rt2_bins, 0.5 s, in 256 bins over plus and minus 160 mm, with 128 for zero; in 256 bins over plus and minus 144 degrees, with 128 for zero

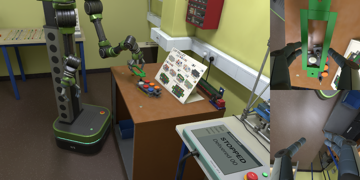R 207 -467 75, 16 0 -99, 55 83 9, 50, tips 0 -34 146, 12 33 146, -12 33 146. L 523 -9 124, -2 0 -100, 78 62 -2, 68, tips 0 43 145, 12 -43 146, -12 -43 146. Base. Camera 854 -1507 826, -19 84 -50, 97 24 4

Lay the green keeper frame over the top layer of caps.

0 128 128 128 128 128 128 154 128 128 128 128 128 128 128 128 128 196 76 123 128 128 135 147 128 128 128 128 128 128 128 128 128 128 128 128
